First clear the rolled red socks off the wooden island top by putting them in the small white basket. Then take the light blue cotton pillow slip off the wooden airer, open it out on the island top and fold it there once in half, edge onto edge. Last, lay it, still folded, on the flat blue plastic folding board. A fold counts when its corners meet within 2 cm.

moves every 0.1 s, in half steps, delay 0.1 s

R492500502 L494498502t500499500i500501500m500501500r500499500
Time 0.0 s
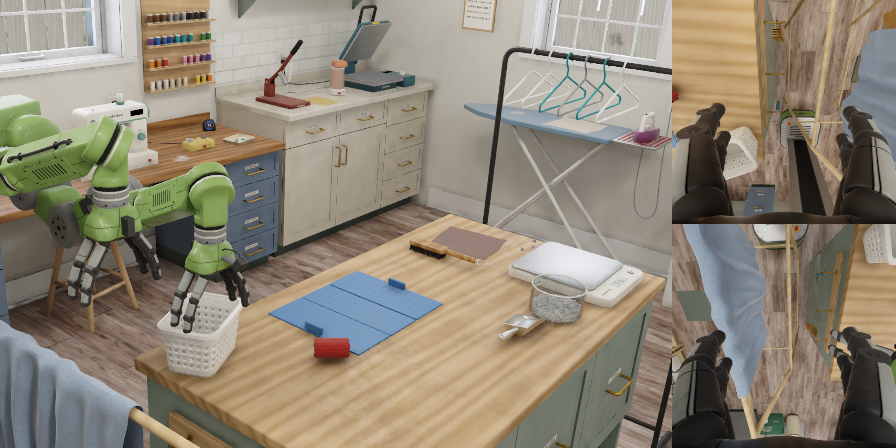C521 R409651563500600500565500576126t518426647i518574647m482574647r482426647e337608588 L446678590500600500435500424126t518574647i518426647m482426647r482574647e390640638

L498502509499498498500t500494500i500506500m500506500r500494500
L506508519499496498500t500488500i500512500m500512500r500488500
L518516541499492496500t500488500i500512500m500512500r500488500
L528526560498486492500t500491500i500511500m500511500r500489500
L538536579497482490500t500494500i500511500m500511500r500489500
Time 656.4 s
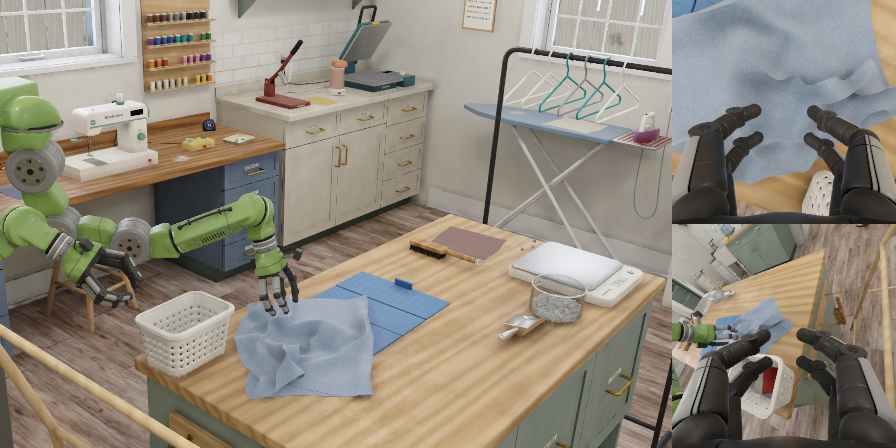C521 R398686625585553499468549419028t519478646i518522647m482522647r482478647e277687614 L476727697531595491475499403050t518533647i518467646m482467647r482533647e382687694

L472514588502464506500e488508524
L472514588501464504500
L473512585501466504500
L476512580501468504500
L480508573501472504500
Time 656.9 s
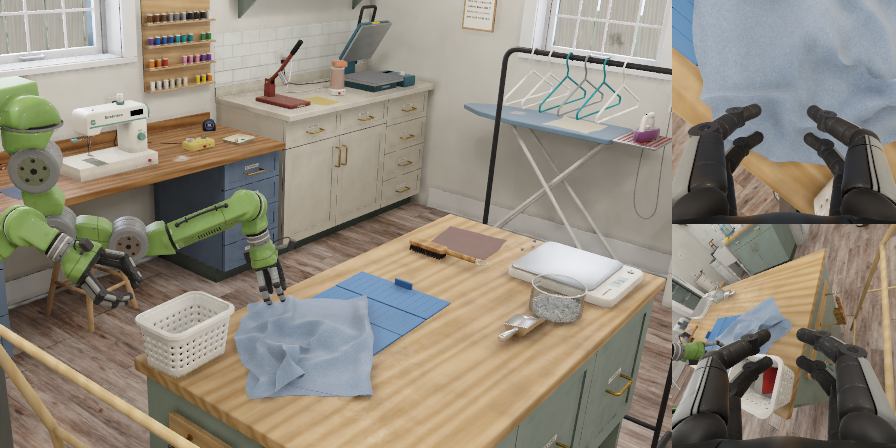C521 R398686625585553499468549419028t519478646i518522647m482522647r482478647e277687614 L470731720529596500506499400050t518533647i518467646m482467647r482533647e379688700

L482506553503478503500
L489502533502486501500
L491502513
L495498504
L498498499500500500500
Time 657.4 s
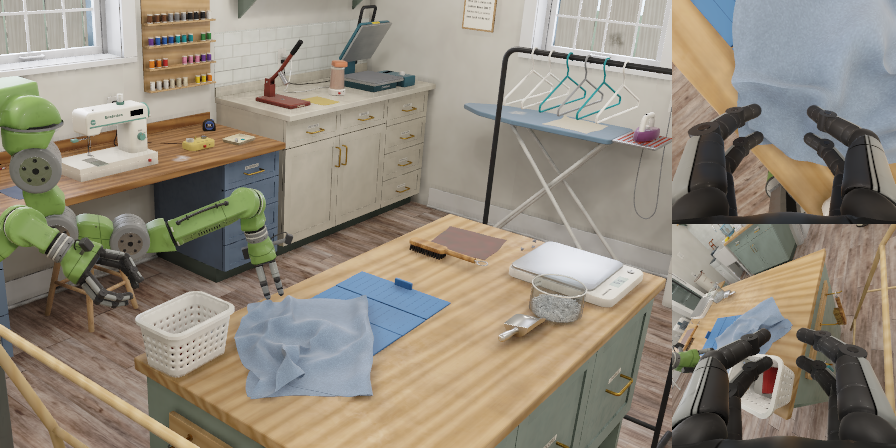C521 R398686625585553499468549419028t519478646i518522647m482522647r482478647e277687614 L468732728527596505517500401050t518533647i518467646m482467647r482533647e379688702

hold
Lt500497500i500502500m500503500r500497500
L498498501500504500500t500495500i500505500m500505500r500495500
L499498504502510501500
L502498508503520503500i500503500
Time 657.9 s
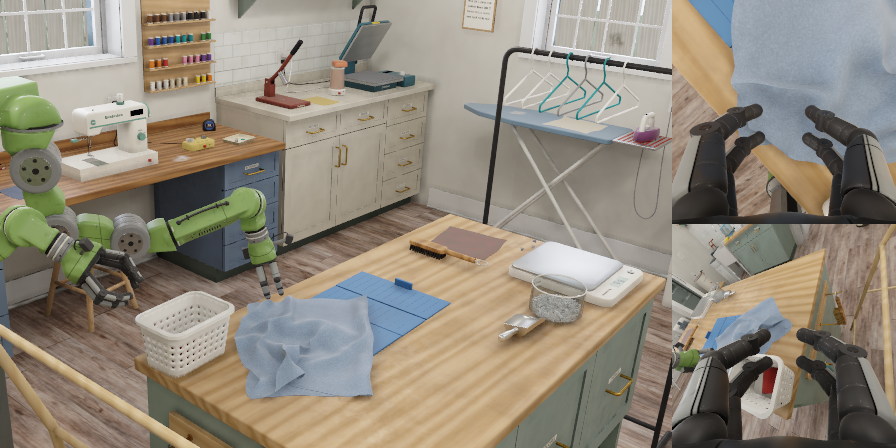C521 R398686625585553499468549419028t519478646i518522647m482522647r482478647e277687614 L468732729527596504514500401043t518529647i518470646m482471647r482529647e379688703

L505500511504528507500t500491498i500512497m500513497r500488497
L508498512504534507500t500499500i500501500m500501500r500499500
L510500512506536507500t500501500m500498500
L510498514506538507500
L508498514507538508500r500503501
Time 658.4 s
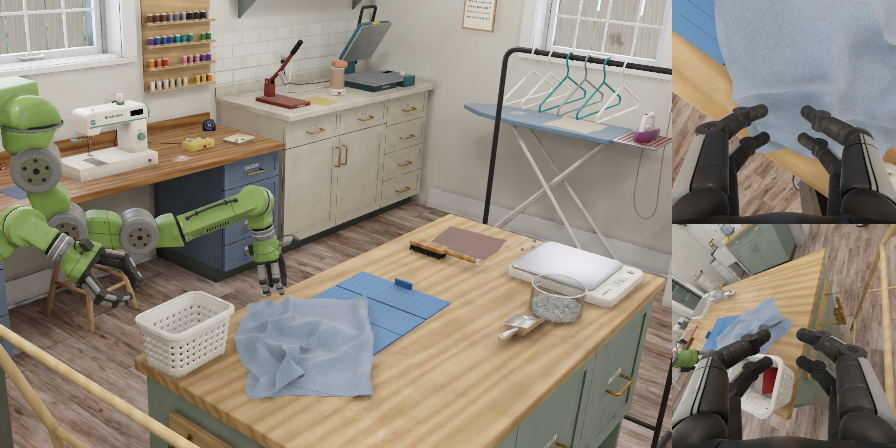C521 R398686625585553499468549419028t519478646i518522647m482522647r482478647e277687614 L471733732521598501484505401038t518527646i518473646m482473646r482526646e385684706

L508498514507538508500
L508500512506538507500r500501500
L508500512504538507500
L508500512504538507500
L510498512506538507500
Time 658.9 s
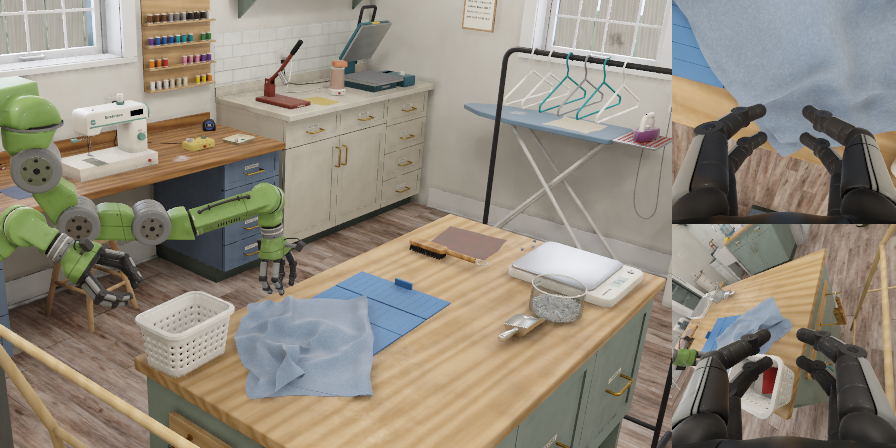C521 R398686625585553499468549419028t519478646i518522647m482522647r482478647e277687614 L473733735514599500451507413039t518527646i518472646m482472646r482528647e392679709

L510500512507538508500
L510498512507538508500
L508500512506538507500
L508500512506538507500
L508500514506538507500
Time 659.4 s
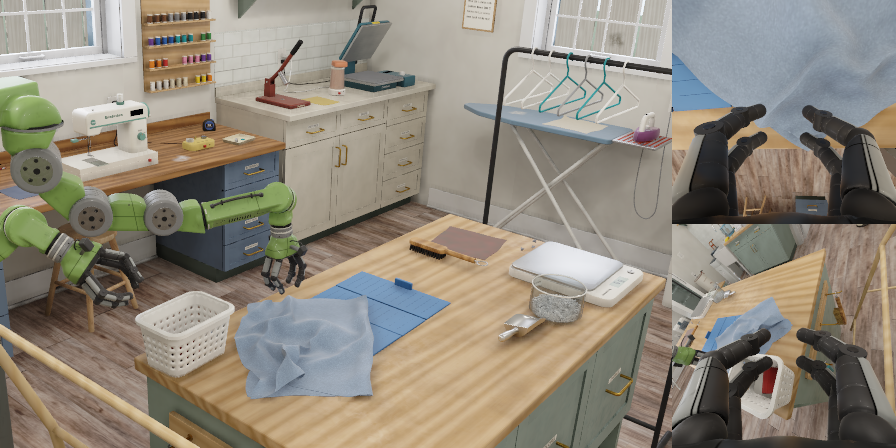C521 R398686625585553499468549419028t519478646i518522647m482522647r482478647e277687614 L476734738507600501424506435039t518527646i518472646m482472646r482528647e399673711

L508498514506538507500
L508498512506538507500
L509498510507538508500
L509500510507536508500
L507500510506534507500
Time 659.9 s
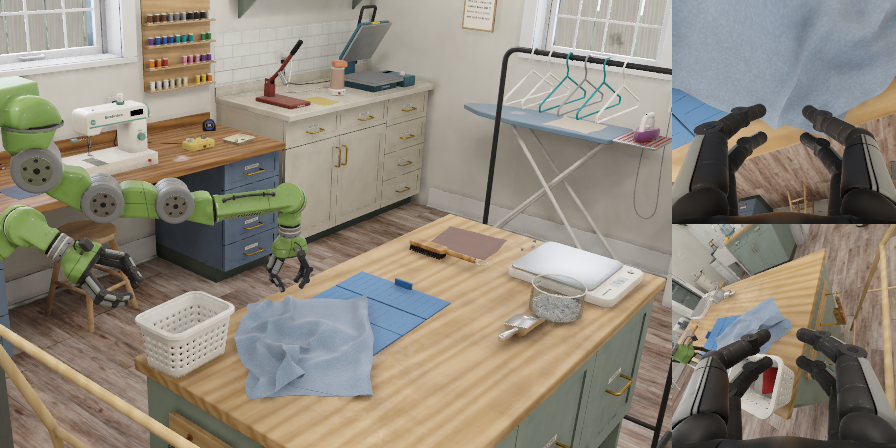C521 R398686625585553499468549419028t519478646i518522647m482522647r482478647e277687614 L479735742500600505407502464039t518527646i518472646m482472646r482528647e406664713

L505498511506532505500
L502496508503524503500
L499496504502516501500
L494496502
hold
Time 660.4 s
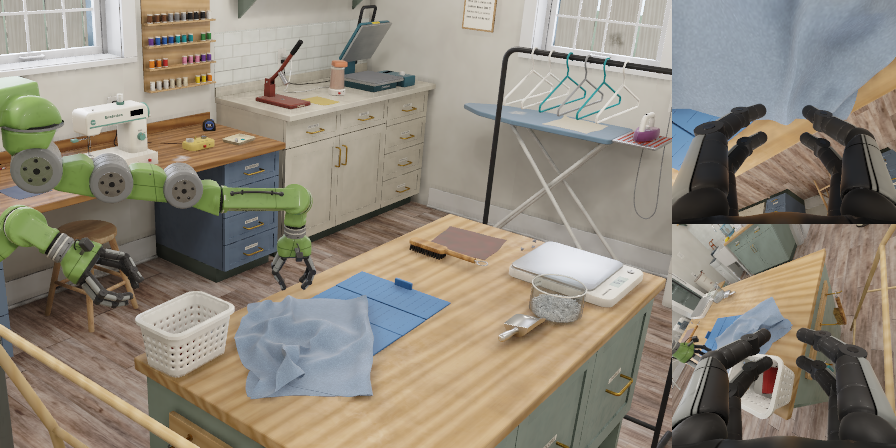C521 R398686625585553499468549419028t519478646i518522647m482522647r482478647e277687614 L481735744499600508401500483039t518527646i518472646m482472646r482528647e410657714

hold
hold
L491498498500504500500t500504500i500497500m500497500r500503500e502494501
L486498496498510501500t500506500i500495500m500495500r500505500
L476496495498518501500t500505500
Re504512501 L464498492496524499500
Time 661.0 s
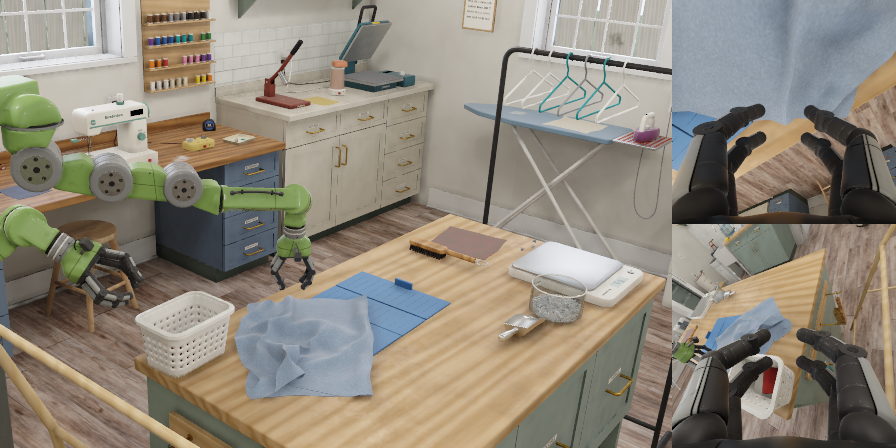C521 R398686625585553499468549419028t519478646i518522647m482522647r482478647e277687613 L480735744498600508401499487047t518532646i518469646m482469646r482531647e408659714

L455496490496532499500
L453496489494536500500
L450502487494538502500
L453506491494536502500
L454514493496536501500
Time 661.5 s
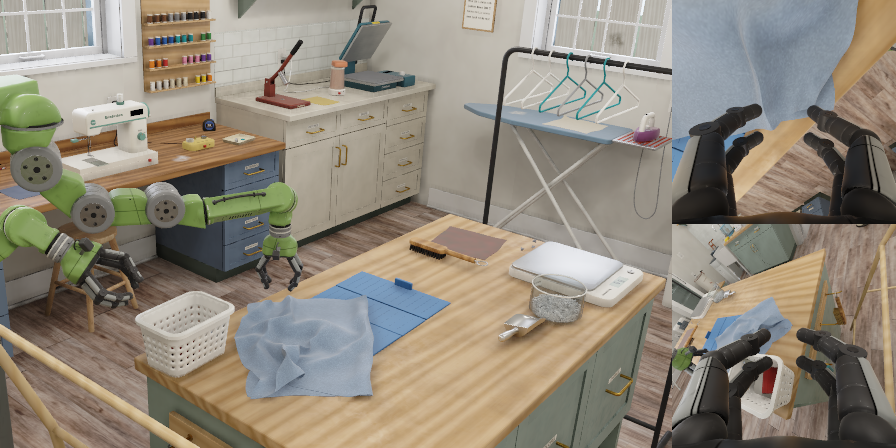C521 R398686625585553499468549419028t519478646i518522647m482522647r482478647e277687614 L470735741501600504401500517050t518533646i518467646m482467646r482533647e396672711

L454518493496536501500
L458520492497534503500
L465516494497530503500
L472512496497522503500
L480508497498514501500
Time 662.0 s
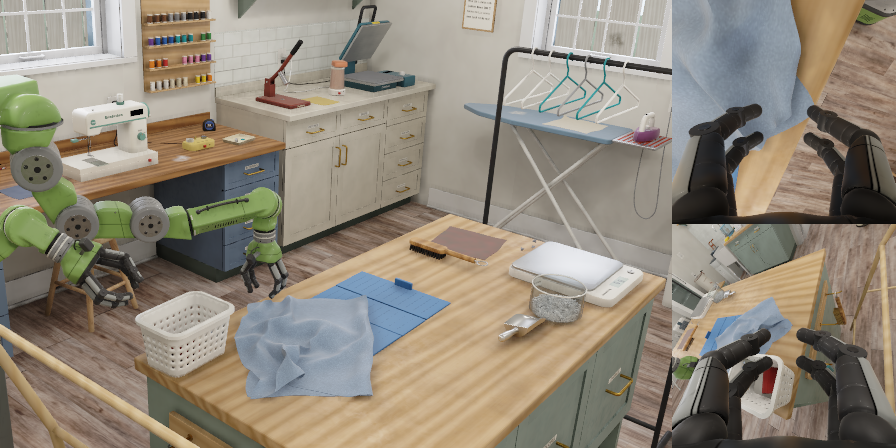C521 R398686625585553499468549419028t519478646i518522647m482522647r482478647e277687614 L460740740500600501411500545050t518533646i518467646m482467646r482533647e388680710

hold
hold
hold
L495508497498502501500
L495516497498504499500
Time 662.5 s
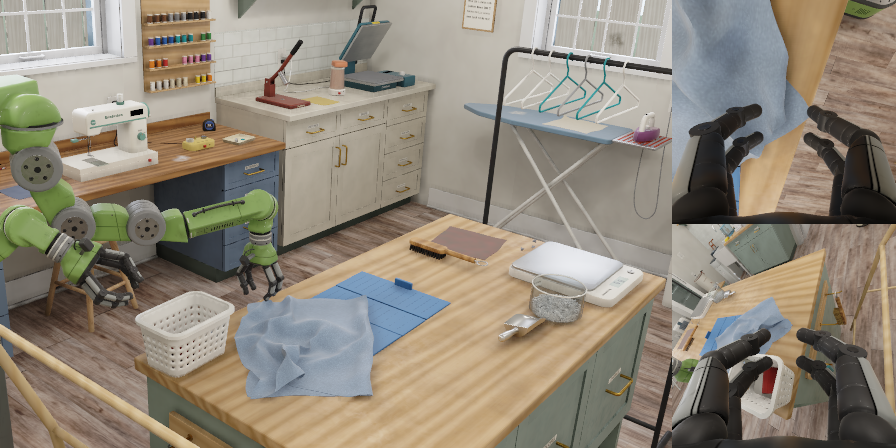C521 R398686625585553499468549419028t519478646i518522647m482522647r482478647e277687614 L458741739500600500413500549050t518533646i518467646m482467646r482533647e387681710

L493520498499504496500
L495518497499502496500
L493518496499502496500
L494518495497504497500
L494520495497504497500
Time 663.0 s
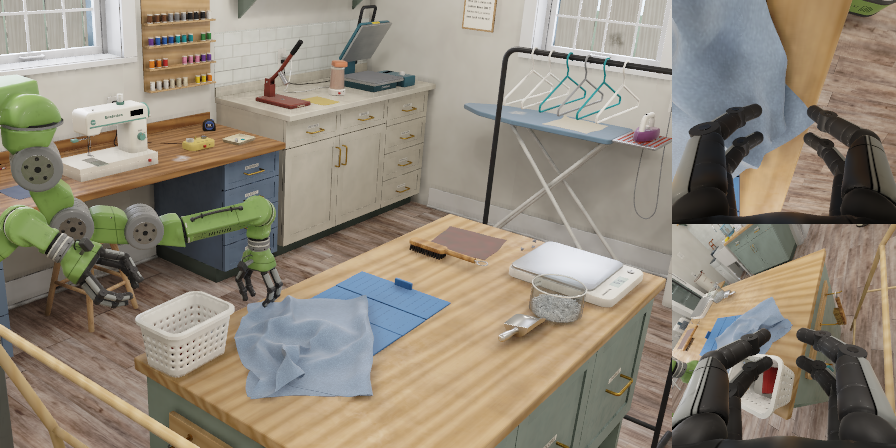C521 R398686625585553499468549419028t519478646i518522647m482522647r482478647e277687614 L458746738502600499414503551050t518533646i518467646m482467646r482533647e385685710

L494518495499504496500
L495510497
hold
hold
hold
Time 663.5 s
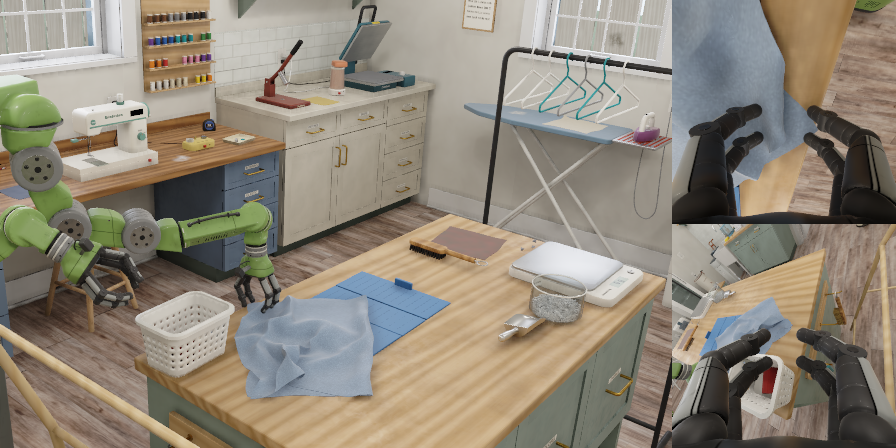C521 R398686625585553499468549419028t519478646i518522647m482522647r482478647e277687614 L457749738504600498415505553050t518533646i518467646m482467646r482533647e384687709

hold
Lt500498500i500502500m500502500r500497500
Lt500496500i500504500m500504500r500495500
Lt500496500
Lt500496500i500504500m500504500r500495500
Lt500495500i500504500m500504500r500495500
Li500504500m500504500r500495500
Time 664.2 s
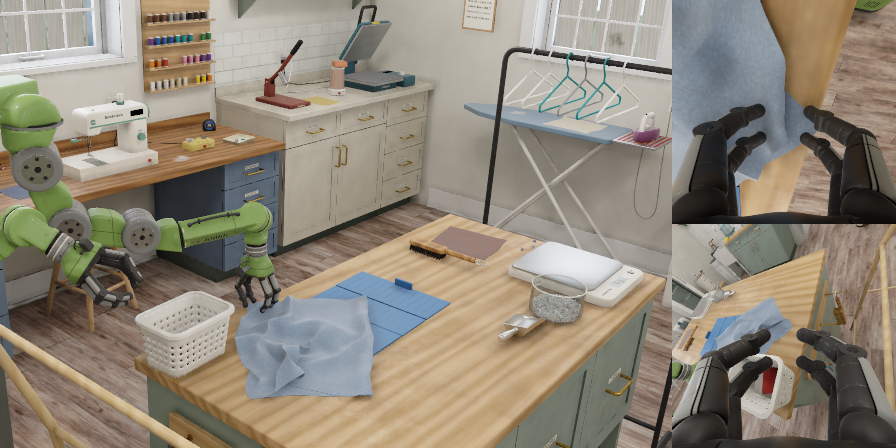C521 R398686625585553499468549419028t519478646i518522647m482522647r482478647e277687614 L457749738504600498415505553039t518528646i518472646m482472646r482526647e384687709

Lt500496500i500504500m500504500r500495500
Lt500496500i500504500m500504500r500495500
Lt500496500i500504500m500504500r500495500
Lt500496500i500504500m500504500r500495500
Lt500496500i500504500m500504500r500495500
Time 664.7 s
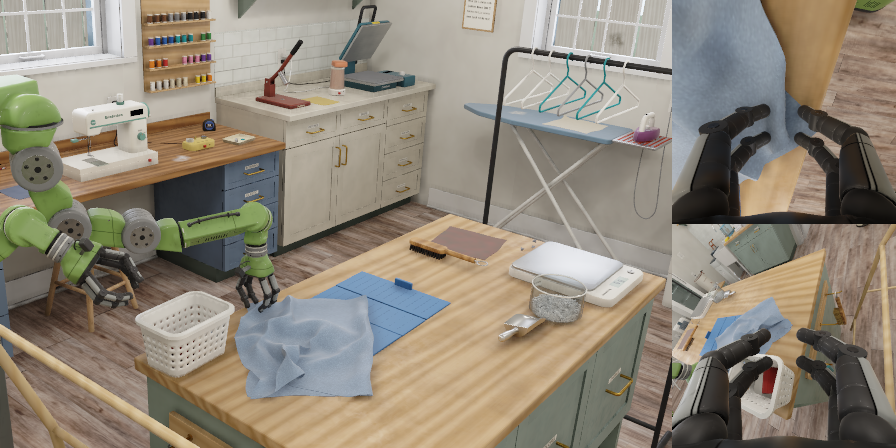C521 R398686625585553499468549419028t519478646i518522647m482522647r482478647e277687614 L457749738504600498415505553027t518521646i518478646m482478646r482519647e384687709

Lt500496500i500504500m500504500r500495500
Lt500496500i500504500m500504500r500495500
Lt500496500i500504500m500504500r500495500
Lt500496500i500504500m500504500r500495500
Lt500496500i500504500m500504500r500495500
